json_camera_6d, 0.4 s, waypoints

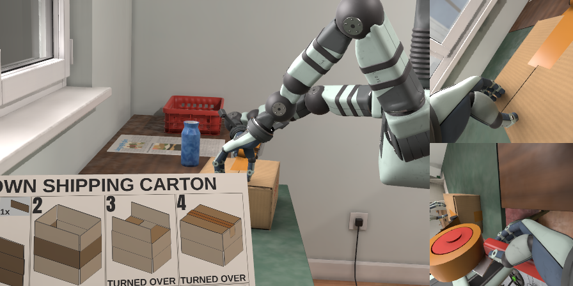R 110 19 1928, 48 0 -88, -31 94 -16, 16, tips 11 22 104, 18 50 104, 3 50 104, -11 48 101. L 48 77 1501, -5 97 22, 97 10 -23, 46, tips 13 -11 104, 17 -69 105, 4 -70 105, -11 -71 102. Base. Camera 1274, 4 -98 -22
{"right": {"position": [0.110, 0.019, 1.928], "rotation": [-0.821, -0.349, -0.451, -0.308, 0.937, -0.164], "gripper": 0.016, "thumb": [0.011, 0.022, 0.104], "index": [0.018, 0.050, 0.104], "middle": [0.003, 0.050, 0.104], "ring": [-0.011, 0.048, 0.101]}, "left": {"position": [0.048, 0.077, 1.501], "rotation": [0.244, -0.202, 0.949, 0.969, 0.099, -0.228], "gripper": 0.046, "thumb": [0.013, -0.011, 0.104], "index": [0.017, -0.069, 0.105], "middle": [0.004, -0.070, 0.105], "ring": [-0.011, -0.071, 0.102]}, "base": [0.000, 0.000, 0.000]}

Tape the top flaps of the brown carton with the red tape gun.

{"right": {"position": [0.111, 0.019, 1.932], "rotation": [-0.829, -0.290, -0.477, -0.287, 0.954, -0.082], "gripper": 0.001, "thumb": [0.010, 0.064, 0.081], "index": [0.016, 0.028, 0.094], "middle": [0.004, 0.041, 0.100], "ring": [-0.009, 0.038, 0.097]}, "left": {"position": [0.049, 0.081, 1.501], "rotation": [0.244, -0.202, 0.948, 0.969, 0.100, -0.228], "gripper": 0.047, "thumb": [0.013, -0.009, 0.104], "index": [0.017, -0.069, 0.105], "middle": [0.004, -0.070, 0.105], "ring": [-0.011, -0.070, 0.102]}, "base": [0.000, 0.000, 0.000]}
